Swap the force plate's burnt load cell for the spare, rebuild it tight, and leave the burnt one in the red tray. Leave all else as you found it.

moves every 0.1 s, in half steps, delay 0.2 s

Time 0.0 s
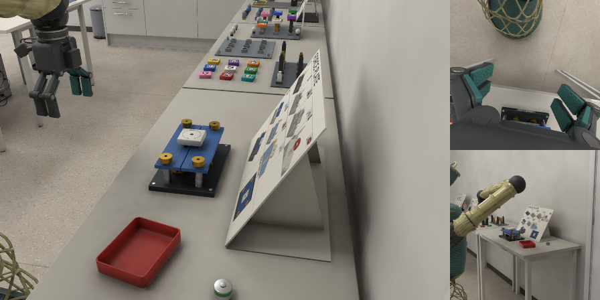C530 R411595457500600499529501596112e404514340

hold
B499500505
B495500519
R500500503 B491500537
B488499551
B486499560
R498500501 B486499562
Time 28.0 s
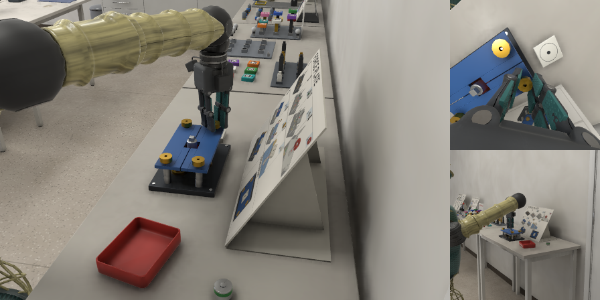C530 R493613475500600500579500562023e433544372

R498498501500396500500
R498498501500396500500
R498498501500396500500
R498498501500400500510e508532493
R498498501500440500500
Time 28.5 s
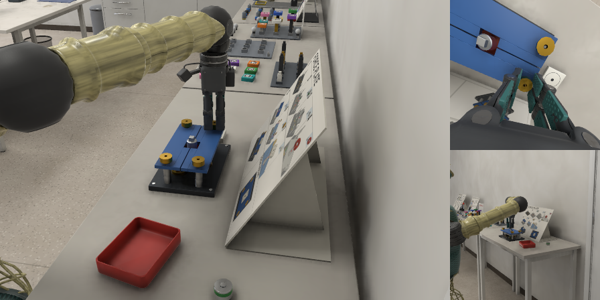C530 R493613475500600500491500600023e435551370

R499500498500490500500
R498500501500544500500e494478502
R498500501500584500500
R498500501500600500500
R500500500500604500500
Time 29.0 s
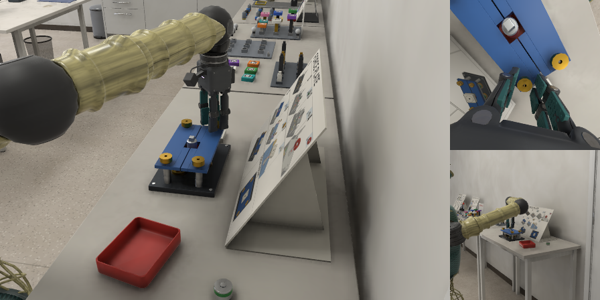C530 R493613475500600500461499592033e436553370

R502500499500606500500
R500498500501604502500
R500498500501604502500
R500500500500604500500
R500500500500604500500
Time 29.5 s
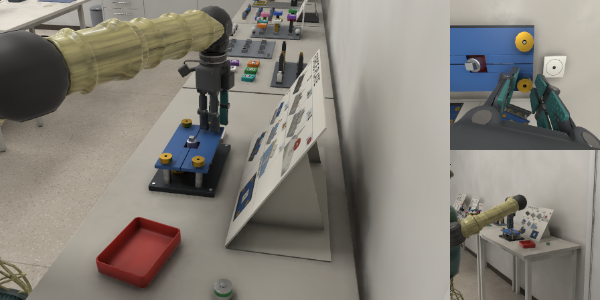C530 R493613475500600500554500584033e434546371

R498498501500604500500
R500498500500604500500
R500500500500604500500
R498500501501604502500
R498498501502604499500e483462514
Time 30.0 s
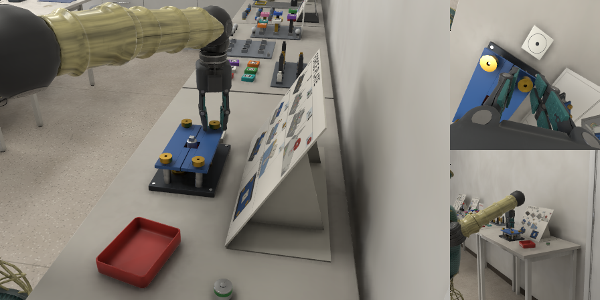C530 R493613475500600500600500501033e431539374

R499498498500606500500
R499498498500608500500
R500500500500608500500
R500500500500610500500
R498500501500610500500
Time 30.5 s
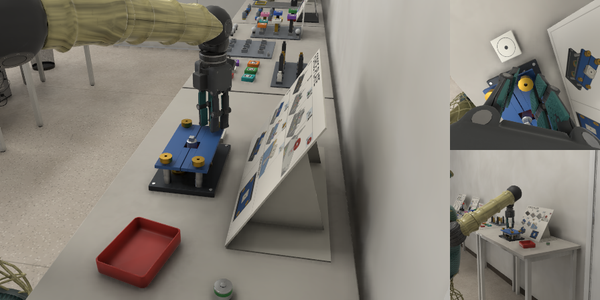C530 R493613475500600500554500416033e427530378

R498498501500608500500e478462530
R500500500500608500500
R500498500500610500500
R500498500502594499486e476466531
R500500500502548499500
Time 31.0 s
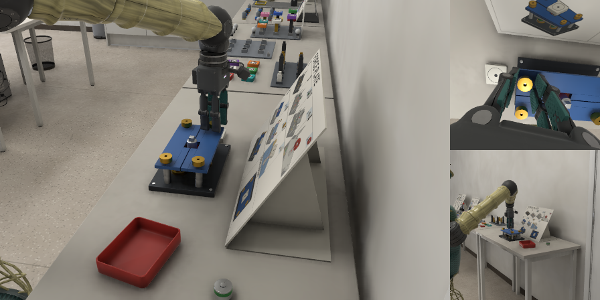C530 R493613475500600499455499411033e422521385

R500498500500494500500
R497500500498440501493
R497500500500404500500
R497498500500390500500
R497498500500388500500
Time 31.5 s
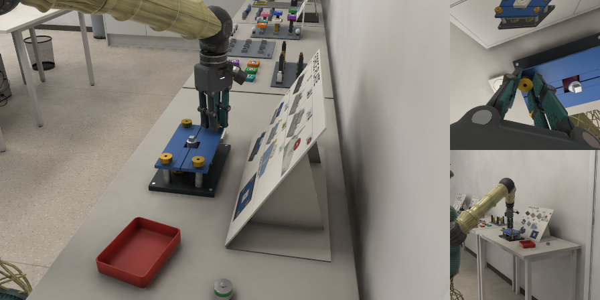C530 R493613475500600500436500423023e420518387

R498498501500388500500e522536473
R498498501500388500500
R498498501500388500500
R498498501500390500500
R498498501500392500500
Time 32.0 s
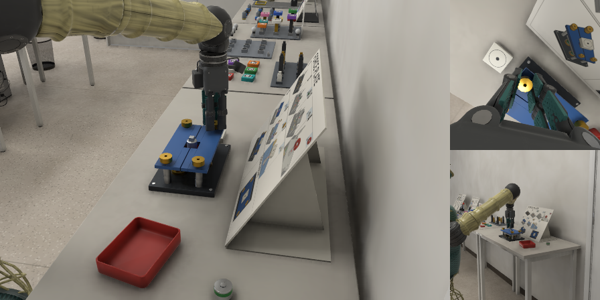C530 R493613475500600500533500406023e426528379

R498498501500394500500
R498498501500394500500
R498496501500394500500
R498496501499394498500e509524489
R498496501499396498500
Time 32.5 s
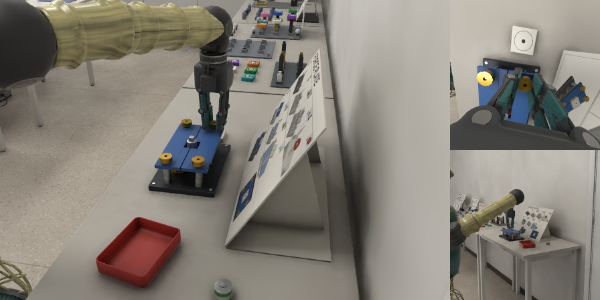C530 R493613475500600500598500479023e431538374

R498496501500396500500
R498496501500394500500
R498496501500394500500
R498496501500396500500
R498496501500396500500
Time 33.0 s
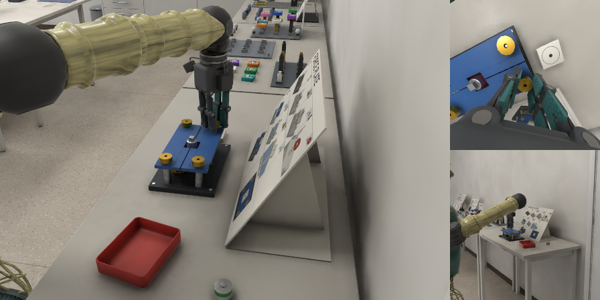C530 R493613475500600500571500571023e433545371

R497496500500396500500
R497496500500396500500e509534492
R498496501500394500500
R498500501500418500500
R498500501500462500500
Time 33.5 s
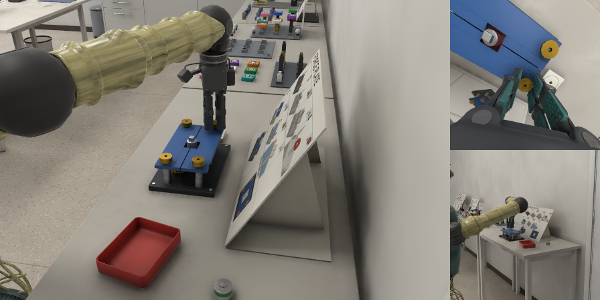C530 R493612475500600500480500598023e436553369

hold
hold
R500484500
R497472503500506500500
R480470517500538500500
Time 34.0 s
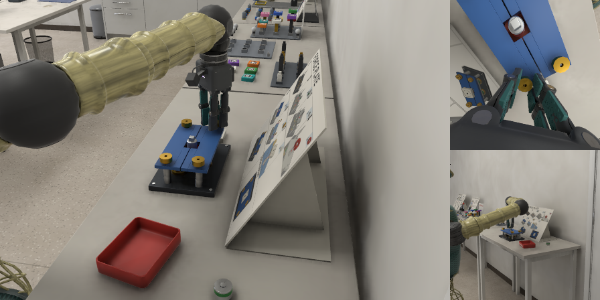C530 R493612475500600500445500584023e436556369

R467478532500574500500
R459488541500588500500e484442530
R457494542500592500500e479436531
R456496544501592502500e483450533
R456500544501592502500
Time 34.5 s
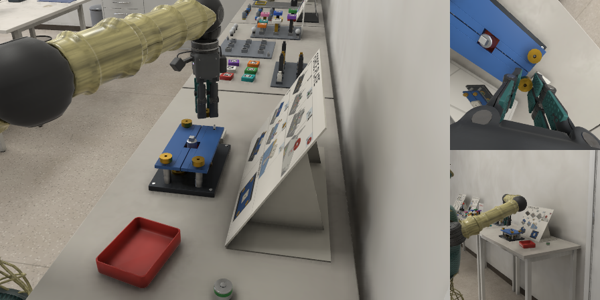C530 R487607481500600500488500599023e434547373

R457504542501592502500
R454510542501594502500
R462524536501596502500
R476544524500598500500
R489562512500600500500
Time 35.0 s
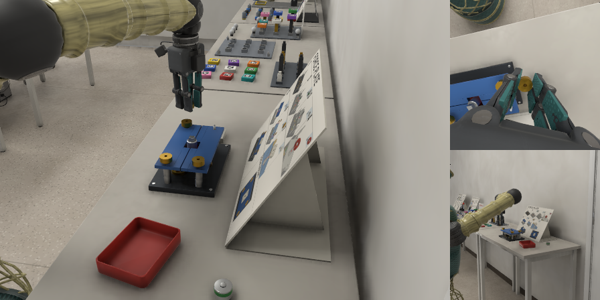C530 R475608493500600500569500572023e430536382

R495566504501600502500
R500562500503586500500e496492517
R502554499502550499500
R499544498500518500500
R499530498500504500500
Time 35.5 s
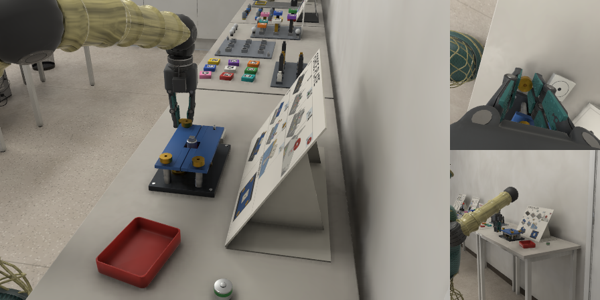C530 R472623496500600500600500490023e428533389

R500514500
R498504501
hold
hold
R500500500
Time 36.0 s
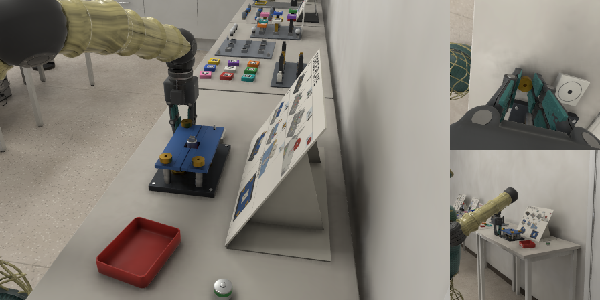C530 R472630496500600500598500482023e429535390

hold
hold
hold
R500500500500500500519
hold
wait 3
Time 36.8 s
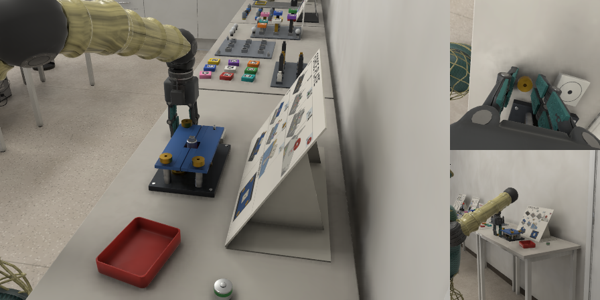C530 R472630496500600500598500482043e429535390

hold
R498482501
R498464501500506500500
R498456501500540500500
R500458500500578500500
R500460500500594500500
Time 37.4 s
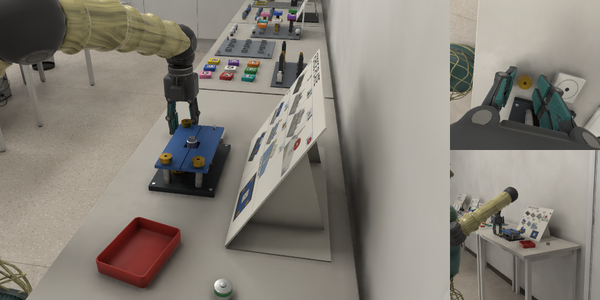C530 R472626496500600500598500480042e428533390

R498458501500596500500e466444522
R500458500501596502500e463442524
R500458497501598502500
R501460492498598501500
R503464485498596501500
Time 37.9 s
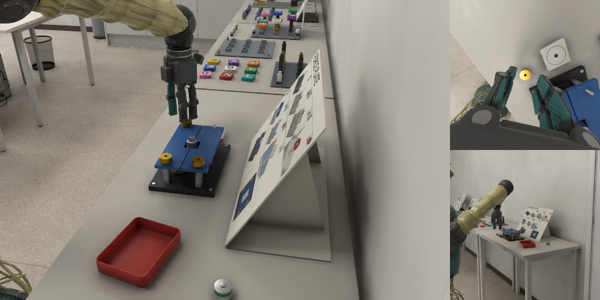C530 R472615496500600500551500414042e420519394

R506474476500596500500
R508482467500596500500e461452510
R509490461500596500500e459454511
R507496459500596500500e461460513
R506502461500596500500
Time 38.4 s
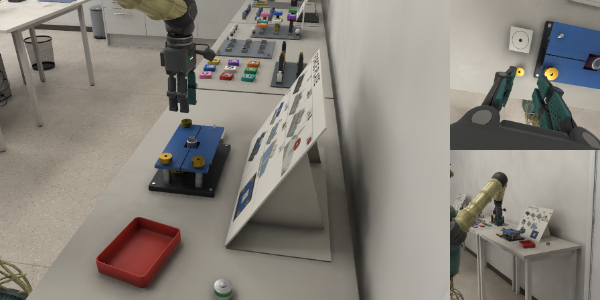C530 R473607491500600500462500407042e410506398

R507506462500596500500
R507514468500596500500
R506524474498590501500
R503530485498556501500e496500520
R500530497500520500477e516512494
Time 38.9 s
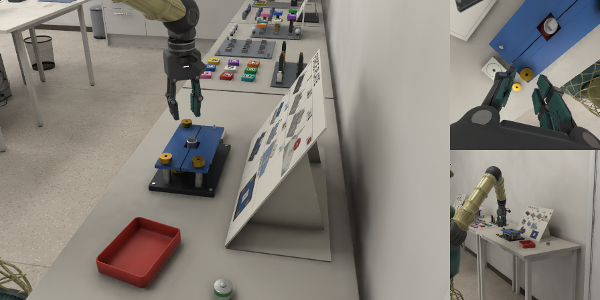C530 R475608480500600501403500474042e400496403

R500520500e516512488
hold
hold
R496498501500498500493
hold
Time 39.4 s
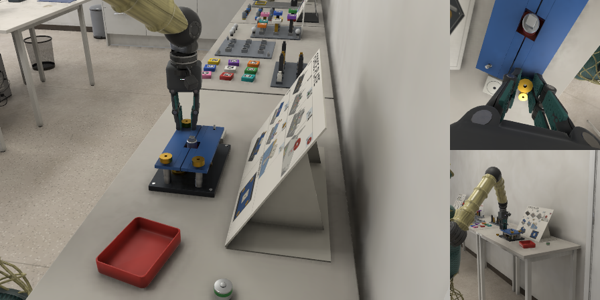C530 R476614478500600500400500500024e401498404

hold
hold
R494500502500452500500e547534435
R496498501500406500500e571558399
R497498500501390502500
R496498501501388502500
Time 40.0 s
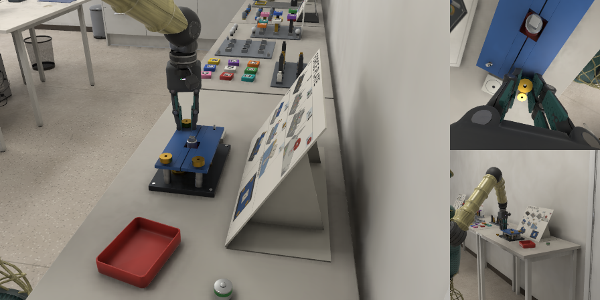C530 R476614478501600499401500486023e405500399

R497498503500388503500
R497496503500388503500
R497496503501388502500
R497496503501388502500
R497496503500388500500
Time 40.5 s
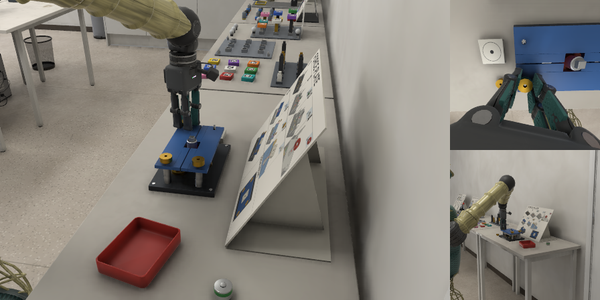C530 R476614478501600499462499408023e417514382

R497496503500388500500
R497496503498388501500
R497496503498390501500
R497496503500392500500
R497496503500392500500
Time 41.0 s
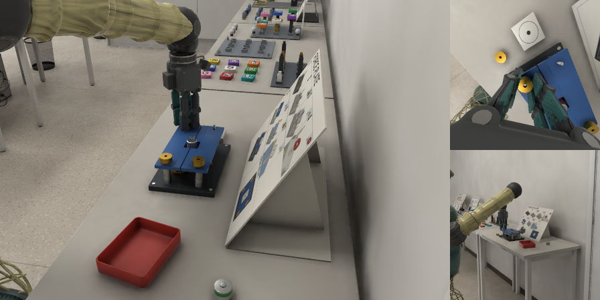C530 R476614478501600499561499421023e425526374

R497496503500392500500
R497496503500394500500
R497496503500394500500
R497496503500394500500
R497494503500394500500
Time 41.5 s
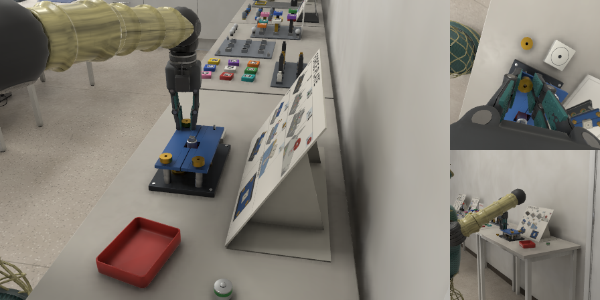C530 R476614478500600500600500509023e430537369

R497494503500392500500
R497494503500392500500
R497494503500394500500
R497494503500394500500
R497494503500394500500
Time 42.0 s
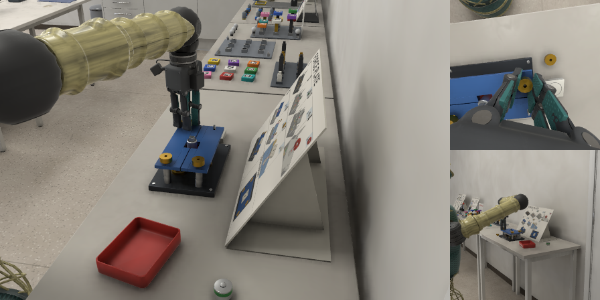C530 R476614478500600500547500588023e433546366

R497494503499394498500
R497494503499394498500
R497494503500412500510
hold
R497494503500510500500
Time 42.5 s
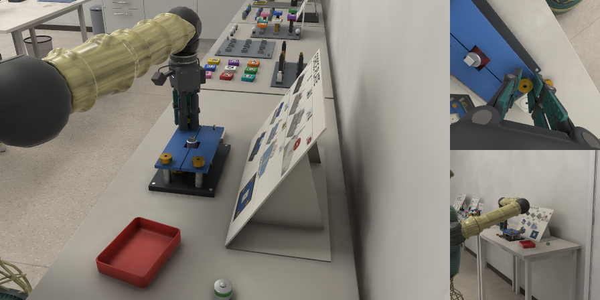C530 R476614478500600500452500588023e435554365

R498498501500560500500
R500500500500590500500
R499500498500602500500
R497500500500604500500
R500498500500604500500
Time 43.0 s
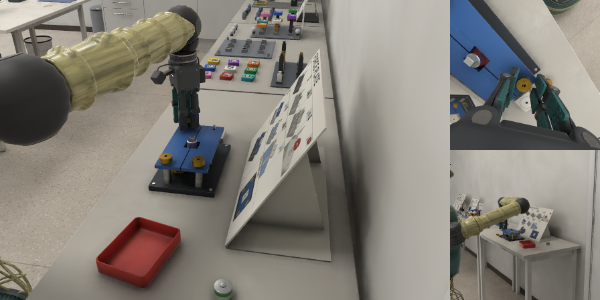C530 R475614479500600500471500596033e435552365

R500498500501604502500
R500498500501604502500
R500500500500602500500
R501500502500602500500
R498498501501604502500
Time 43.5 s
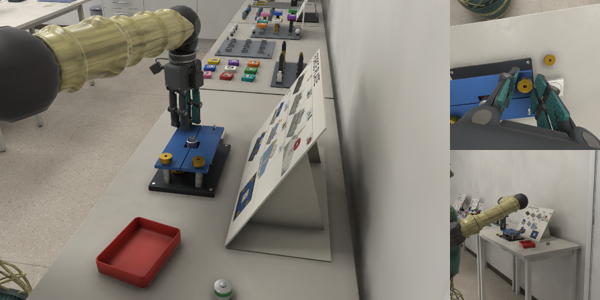C530 R475614478500600500564500577033e432544367

R499498498500604500500
R500498500500604500500
R498500501500604500500
R500500500500606500500
R500500500500608500500
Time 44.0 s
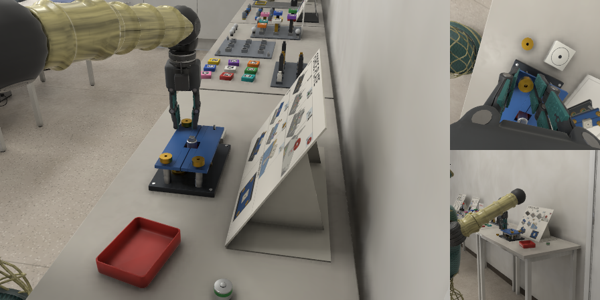C530 R475613478500600500599500489033e429535370

R500498500503610500500e477454520
R500498500502610499500
R498498501500608500500
R498500501501608502500
R500500500501608502500
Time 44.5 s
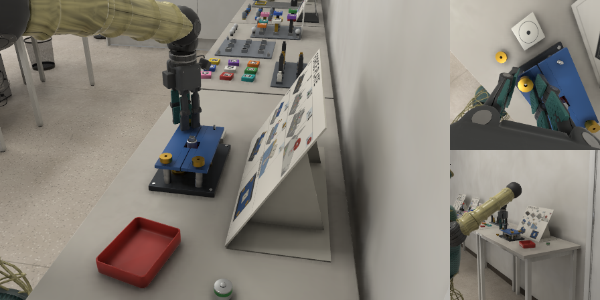C530 R475614478500600500542500409033e424524375

R499498498500608500500
R498498501500608500500
R498500501500608500500
R500500500500608500500e464456547
R500498500500576500500
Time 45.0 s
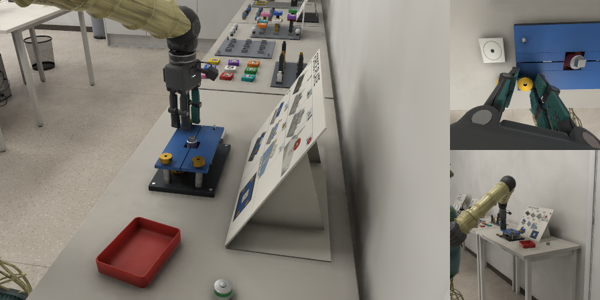C530 R475614478500600500444500417033e417512383

R500498500500532500500
R502500499
R502500499500500500486
hold
hold
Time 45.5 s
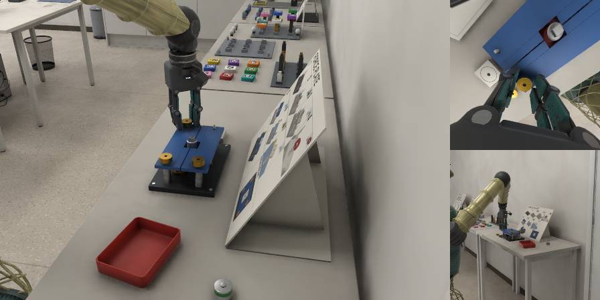C530 R475614478500600500408500460033e411506390

hold
hold
R497500500500500500493
R497500500500500500504
hold
